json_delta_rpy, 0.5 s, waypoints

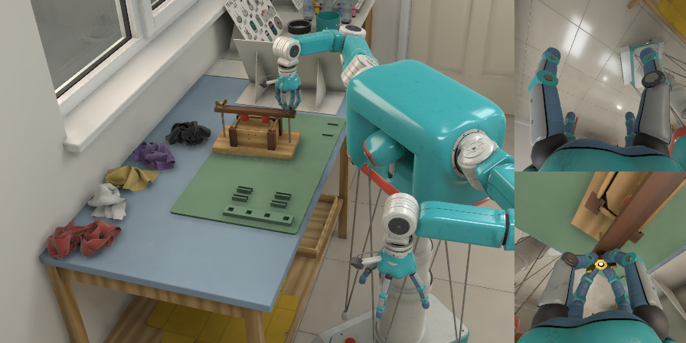R 143 -508 182, 0 0 -100, -79 -61 0, 14, tips 0 -13 123, 15 0 123, 0 14 123, -13 0 123. L 384 396 215, 0 0 -100, 51 -86 0, 126, tips 0 73 123, 73 0 123, 0 -73 123, -73 0 123. Base. Camera 1036 1161 1224, -34 -75 -57, -89 45 -6

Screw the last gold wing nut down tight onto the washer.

{"right": {"position": {"x": 1.0, "y": 0.0, "z": 1.2}, "rotation": {"roll": 0.0, "pitch": 0.0, "yaw": 34.8}, "grip": 0.41, "thumb": {"thumb_x": 0.0, "thumb_y": -22.3, "thumb_z": 1.0}, "index": {"index_x": 21.3, "index_y": 0.0, "index_z": -0.1}, "middle": {"middle_x": 0.0, "middle_y": 21.7, "middle_z": 0.1}, "ring": {"ring_x": -24.8, "ring_y": 0.0, "ring_z": 0.1}}, "left": {"position": {"x": 0.3, "y": 0.2, "z": -0.2}}, "base": {"forward": 0.1, "left": -0.1, "turn_left": 0.0}}
